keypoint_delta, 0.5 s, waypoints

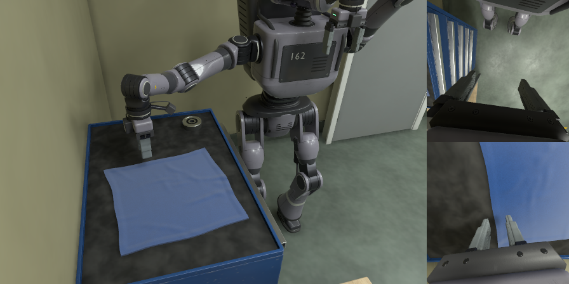R -204 599 797, 0 100 1, 38 1 -92, 35. L 410 378 1049, 0 100 0, 97 0 25, 94. Camera 1620, 0 58 81, 100 0 0

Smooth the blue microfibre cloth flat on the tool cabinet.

R497546504501501500498500498 L500500500
